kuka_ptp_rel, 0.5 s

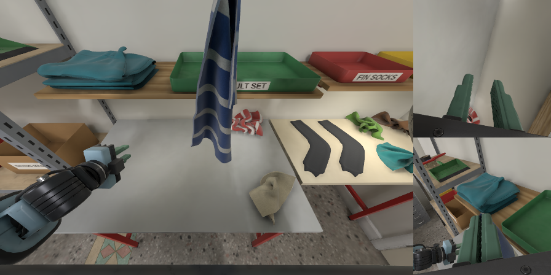R joints 120 30 -34 111 82 -74 -155, 471 -48 1359, 52 81 -27, 84 -54 0, 2. L joints 39 57 -25 143 11 -73 -33, 486 276 937, 88 -4 -48, 48 0 88, 24. Torso joints 400. Base. Head 0 46. Camera 197 0 1305, 70 0 -72, 0 -100 0

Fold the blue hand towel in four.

R: PTP_REL {A1 -0.13, A2 -0.03, A3 0.14, A4 -0.21, A5 0.39, A6 0.07, A7 -0.50}
R: GRIP(0.0)
